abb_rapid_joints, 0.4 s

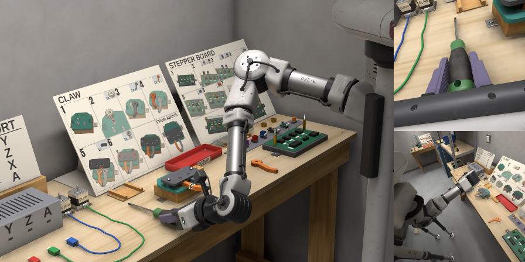R joints -27 103 -132 119 30 -96 -38, 540 440 19, 85 34 -39, 37 -93 0, 33. Torso joints 666. Camera -815 1041 796, 84 -42 -35, -46 -89 -3
MoveAbsJ [-27.4,103.0,-132.0,119.3,30.0,-96.2,-37.9], vmax, fine, tool0;
g_MoveTo 32.7;
Set_torso [666.3];

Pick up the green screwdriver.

MoveAbsJ [-23.8,107.4,-126.3,122.6,34.6,-94.6,-40.9], vmax, fine, tool0;
g_MoveTo 0.3;
